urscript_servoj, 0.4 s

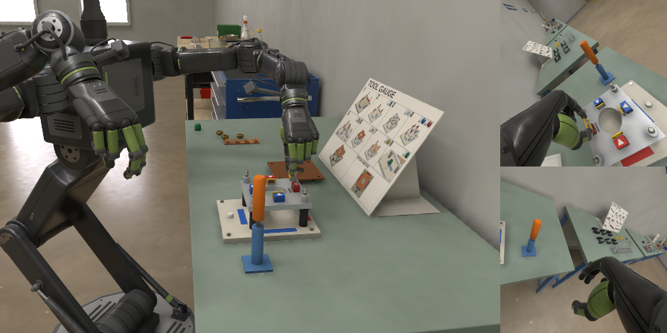R joints 92 89 -61 122 79 -91 46, 388 -409 248, 0 0 -100, 96 -26 0, 41, tips 15 19 124, 24 75 125, 6 75 126, -10 40 66, -21 39 60. L joints 96 17 -94 72 100 -53 -7, 572 -37 135, -1 0 -100, -49 87 1, 9, tips 15 -30 124, 15 -65 125, 6 -44 70, -10 -41 62, -21 -39 56. Torso joints 393. Base. Camera 822 -952 517, -33 87 -37, 93 36 2
servoj([1.6143, 1.5559, -1.0711, 2.1364, 1.3828, -1.5903, 0.7960]) # right
rq_move(147) # right
set_thumb([0.015, 0.019, 0.124]) # right
set_index([0.024, 0.075, 0.125]) # right
set_middle([0.006, 0.075, 0.126]) # right
set_ring([-0.010, 0.040, 0.066]) # right
set_little([-0.021, 0.039, 0.060]) # right
servoj([1.6738, 0.2943, -1.6404, 1.2566, 1.7503, -0.9238, -0.1191]) # left
rq_move(230) # left
set_thumb([0.015, -0.030, 0.124]) # left
set_index([0.015, -0.065, 0.125]) # left
set_middle([0.006, -0.044, 0.070]) # left
set_ring([-0.010, -0.041, 0.062]) # left
set_little([-0.021, -0.039, 0.056]) # left
set_torso([0.393])
set_base([0.000, 0.000, 0.0000])

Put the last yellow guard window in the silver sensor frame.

rq_move(146) # right
servoj([1.6569, 0.2893, -1.6450, 1.2530, 1.7338, -0.9054, -0.1181]) # left
rq_move(255) # left
set_thumb([0.014, -0.033, 0.123]) # left
set_index([0.015, -0.062, 0.124]) # left
set_little([-0.021, -0.039, 0.055]) # left
set_base([0.000, 0.000, -0.0003])
